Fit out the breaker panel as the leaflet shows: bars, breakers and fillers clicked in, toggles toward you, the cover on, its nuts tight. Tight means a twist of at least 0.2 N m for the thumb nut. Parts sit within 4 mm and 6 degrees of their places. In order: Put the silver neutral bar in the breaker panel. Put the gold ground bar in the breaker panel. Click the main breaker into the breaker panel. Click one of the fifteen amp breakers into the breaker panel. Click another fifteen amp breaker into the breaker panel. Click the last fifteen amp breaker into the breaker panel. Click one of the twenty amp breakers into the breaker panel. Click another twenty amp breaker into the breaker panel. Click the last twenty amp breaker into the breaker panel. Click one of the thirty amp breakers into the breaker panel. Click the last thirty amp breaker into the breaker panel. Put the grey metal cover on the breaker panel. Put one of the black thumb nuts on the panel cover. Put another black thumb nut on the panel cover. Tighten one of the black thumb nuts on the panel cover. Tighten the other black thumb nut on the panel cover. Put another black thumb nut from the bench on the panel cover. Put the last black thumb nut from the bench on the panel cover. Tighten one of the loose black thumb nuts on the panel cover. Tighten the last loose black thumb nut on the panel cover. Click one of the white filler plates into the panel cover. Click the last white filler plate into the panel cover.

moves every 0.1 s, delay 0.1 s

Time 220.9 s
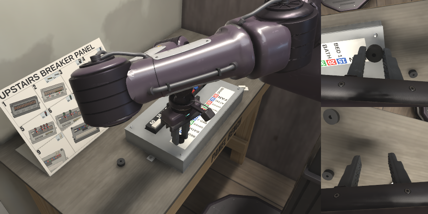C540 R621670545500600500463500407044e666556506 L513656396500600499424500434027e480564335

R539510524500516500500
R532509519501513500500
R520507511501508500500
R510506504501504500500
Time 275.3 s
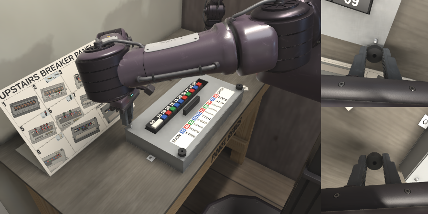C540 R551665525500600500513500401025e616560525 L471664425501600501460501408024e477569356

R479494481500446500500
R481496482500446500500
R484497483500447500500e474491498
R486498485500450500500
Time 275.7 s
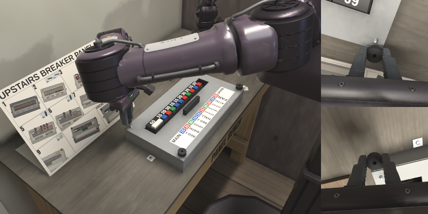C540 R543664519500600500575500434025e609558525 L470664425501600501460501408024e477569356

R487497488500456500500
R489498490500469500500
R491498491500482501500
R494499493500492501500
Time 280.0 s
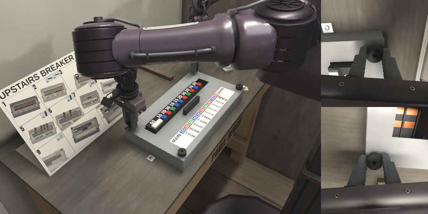C540 R535668507501600501445501416025e601568522 L473668424499600499436500577024e476561360

R501500496500559500500 L504500499499560499500e500488514
R500500496500559500500 L504500499499561499500e500487514
R500500497500560500500 L503500499499561499500e500492511
R500500497500560500500 L503500499499560499500e500504504
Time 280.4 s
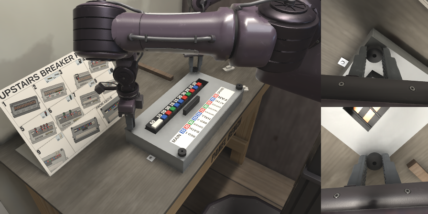C540 R535668507501600501400501490024e602571522 L474668424499600500521500598024e476554364

R500500498500560500500 L503500498499560500500e500508500
R500500498500560501500e498502499 L503500498499560500500e500504503
R500500498500559501500 L503500498499560500500e500502504
R500500499500559501500e497501499 L503500497499560500500e500501504
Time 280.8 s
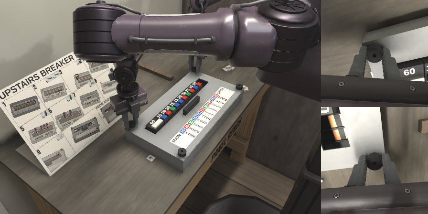C540 R534668508501600500439501579024e602574521 L474668424499600500594501535024e476555363

R501500499500560500500e497501499 L503500497499559500500e500502503
R501500499500560500500 L502500497499560500500
R502500499500559500500e499500500 L502500497499560500500e500500504
R502500499500560500500 L502500497499560500500
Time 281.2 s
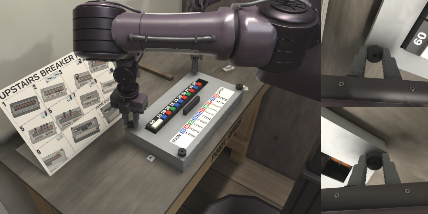C540 R534668508500600499523501597024e603574521 L474668424499600501586501449024e476554363

R502500500501556500515 L502501496499556500515
R502500499501535500512 L502501496499535500512
R502500499500512500500 L502501497499513500500
hold
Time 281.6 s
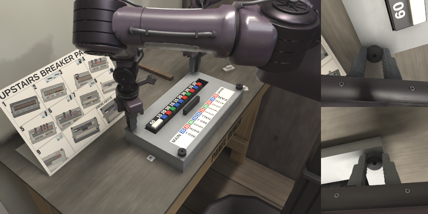C540 R535668508500600500570500572024e603576521 L474668424500600501548501412024e476552365

hold
hold
R500499500500496500500 L500499499500496500500
R500499499500475500500e495493501 L500499499500475500500e499514494
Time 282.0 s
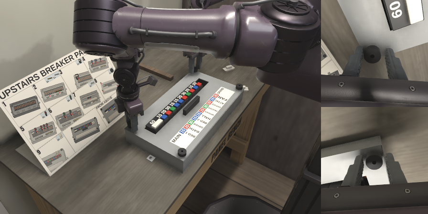C540 R535669508500600499569500572036e604576521 L474668423500600500548500412036e476552365

R500499498500453500500 L500499499500453500500
R500499498500443500500 L500500498500443500500
R500499498500441500500 L500499499500441501500
R501499499500441500500e493490501 L501500499500441501500
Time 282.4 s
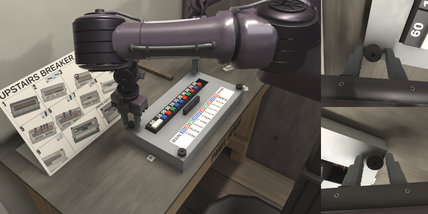C540 R534669508501600499507501600036e602574521 L474668423500600500593500463036e476558361

R501499499500441500500 L502500500500441501500
R501499499500441500500 L501499500500441500500
R502499498500441500500 L500499500501441500500
R502499498500441500500e494489501 L501499499501441501500e502510498
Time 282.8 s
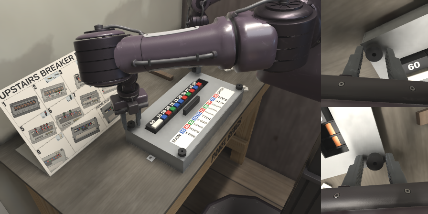C540 R534668507501600500419501559036e600569522 L474668423499600500580501559036e476565358

R502499499500441500500 L501499499500441501500
R501499499500441500500 L501499500500441500500e501507502
R501500499499441500500 L501500499500441500500
R501500500499441500500e494488500 L500499499500441501500
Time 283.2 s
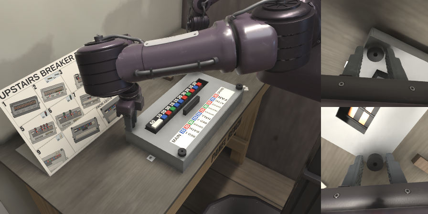C540 R535669507501600500404501474036e598564522 L474668424500600499504501600036e477569357

R501500500500441500500 L500499498500441501500
R501499500500441500500 L501499499501441500500
R502499499500441500500 L501500499501441500500
R501499500500441500500e492487498 L501500500500441500500e503510501
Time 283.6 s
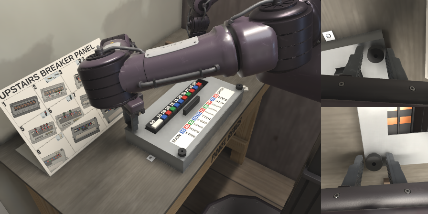C540 R535669507501600501450501413036e596560522 L474668424500600499432500574036e478572355

R501499500499441500500 L501500501500441501500e502506502
R501499500499441500500e494494498 L502500501500441501500e500501504
R501500499500441500500 L502499500500441500500e499498504
R500499499500441500500e498501499 L502498500500441500500e499497503
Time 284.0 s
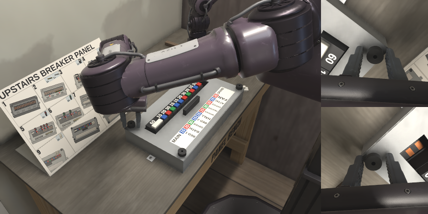C540 R536669507501600501547500412036e594555522 L474668424500600499402500482036e478575355

R501499500500441500500 L501499499500441500500e500500502
R502500500499441500500 L501500499500441500500e501503501
R500499499500445500464 L500499499500445501464
R500499499500466500500 L500499499500466501500
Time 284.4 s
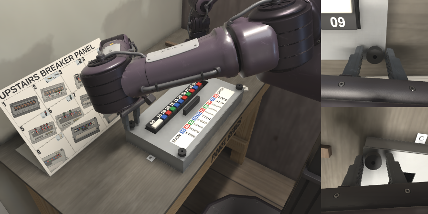C540 R535669508500600500595500470036e593553521 L474668424500600499443499418036e478575355

L501499499500488500500
L501499499
R502499499500500500500
hold
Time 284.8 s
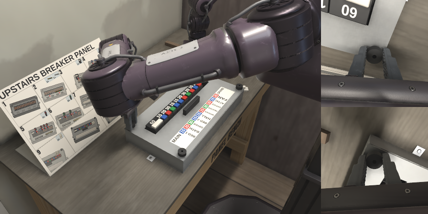C540 R535669508500600500599500489025e591551521 L474668424500600499460499408025e479576354

R502499499500504500500 L501499499500504500500
R502499499500525500500 L501499498500525500500
R502499500500547500500 L501499498500548500500e497491504
R503499499500558500500 L501499499500557500500
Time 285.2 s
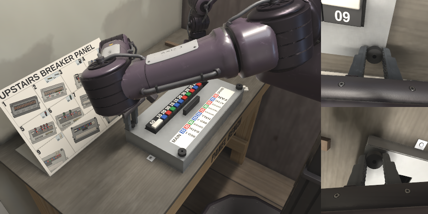C540 R535669508500600500594500465025e592553521 L474668424500600499438499422025e479576354

R503499499500560500500 L501499499500559500500
R503499499500560499500 L502499499500559500500e497489507
R503499499500560499500 L502499499500559500500
R503499498500560500500 L502499499499559499500
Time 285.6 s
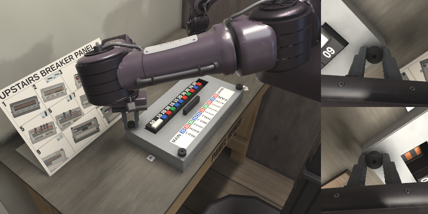C540 R535669508500600500531500405025e596559522 L473668424499600500400499499025e477571355

R503499498500560500500 L502499499499559500500
R504499498500560500500e501510499 L503499499500560500500e498489509
R504499498500560499500 L503500499500560499500
R503499497500559499500 L503500499499559499500
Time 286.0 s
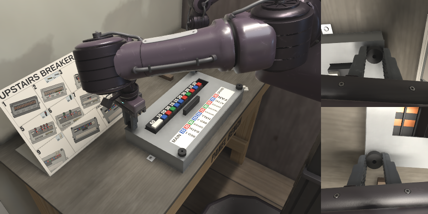C540 R535669508500600500436501423025e599564522 L473668424499600500446500584025e476565358

R503499497500559500500 L503500498499559499500
R503499497500560500500 L503500497500559499500e499489509
R502499497499560500500 L503500497500559500500
R502499497499560500500 L503500497499559500500
